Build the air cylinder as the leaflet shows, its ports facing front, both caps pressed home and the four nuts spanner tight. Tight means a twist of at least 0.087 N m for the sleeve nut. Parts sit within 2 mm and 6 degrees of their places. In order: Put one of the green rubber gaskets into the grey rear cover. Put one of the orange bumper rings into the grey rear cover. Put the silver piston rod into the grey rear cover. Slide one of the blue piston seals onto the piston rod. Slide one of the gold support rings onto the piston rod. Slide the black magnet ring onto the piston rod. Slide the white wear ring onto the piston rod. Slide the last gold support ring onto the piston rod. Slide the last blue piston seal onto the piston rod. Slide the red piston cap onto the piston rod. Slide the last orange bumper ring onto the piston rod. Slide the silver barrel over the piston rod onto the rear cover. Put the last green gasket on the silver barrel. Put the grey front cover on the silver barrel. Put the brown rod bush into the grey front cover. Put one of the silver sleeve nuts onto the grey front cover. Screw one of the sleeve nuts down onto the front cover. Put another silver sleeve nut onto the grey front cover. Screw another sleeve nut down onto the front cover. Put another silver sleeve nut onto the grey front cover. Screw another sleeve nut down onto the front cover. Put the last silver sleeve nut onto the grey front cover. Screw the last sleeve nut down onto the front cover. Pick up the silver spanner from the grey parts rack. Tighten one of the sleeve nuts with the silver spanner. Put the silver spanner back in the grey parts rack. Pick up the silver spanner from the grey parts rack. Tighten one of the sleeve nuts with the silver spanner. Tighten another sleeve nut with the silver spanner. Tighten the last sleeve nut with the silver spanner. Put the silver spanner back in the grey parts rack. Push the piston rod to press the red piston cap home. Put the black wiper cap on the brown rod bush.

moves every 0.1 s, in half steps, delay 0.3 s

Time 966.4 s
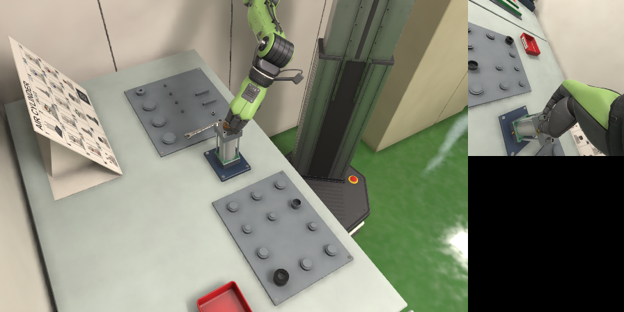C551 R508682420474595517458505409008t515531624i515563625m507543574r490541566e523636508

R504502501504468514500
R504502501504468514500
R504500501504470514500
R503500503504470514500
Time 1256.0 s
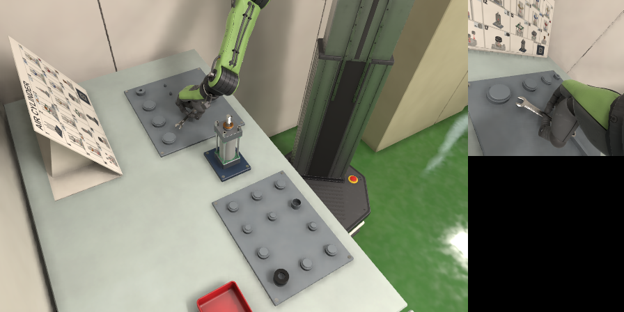C551 R469717464491600502416492554001t517534606i519556608m506544565r490542557e518632509

R500496500500496500500
R499494501500492500500
R496490504500486500500
R496486504497482500500
R497484503497478500500
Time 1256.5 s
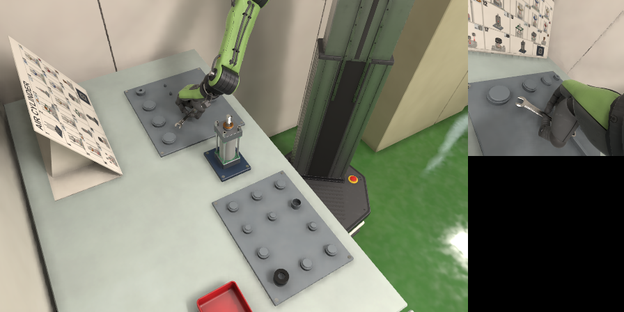C551 R469716464491600502415492553001t517534606i519556608m506544565r490542557e517631510

R499482501499476499500
R503482500499476499500
R504482498499476499500
R505484497499476499500
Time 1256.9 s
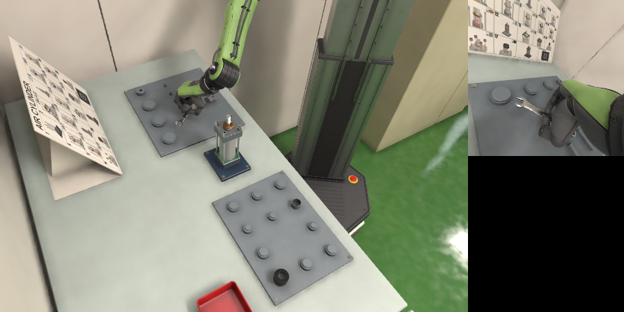C551 R468714465491600499410492543001t517534606i519556608m506544565r490542557e515628514

R505482497499476499500
R508482494499476499500
R508482494499476499500
R510482492499476499500
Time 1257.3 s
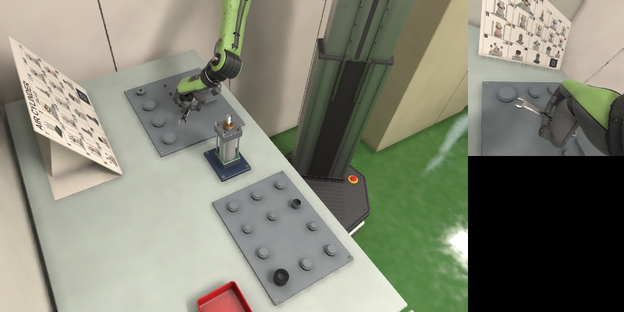C551 R469709464492600497403493524001t517534606i519556608m506544565r490542557e511621521

R511480491499476499500
R511480488499476499500
R511480488499476499500
R511480488500476497500
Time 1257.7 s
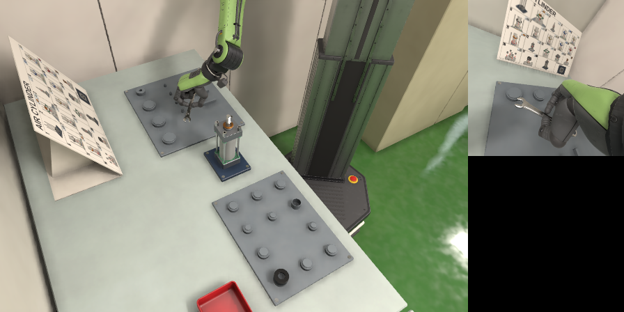C551 R470706463494600495400494507001t517534606i519556608m506544565r490542557e507615524

R512480487500476497500
R515478484500476497500
R515478484500476497500
R516478482500476497500
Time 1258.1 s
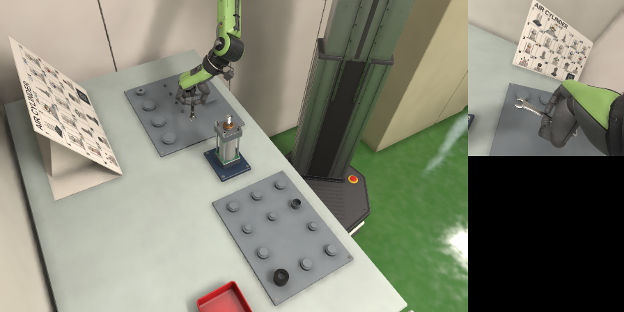C551 R472702461496600493400495492001t517534606i519556608m506544565r490542557e504610525

R516478482500476497500
R517478481500476497500
R519478479500476497500
R519478479500476497500
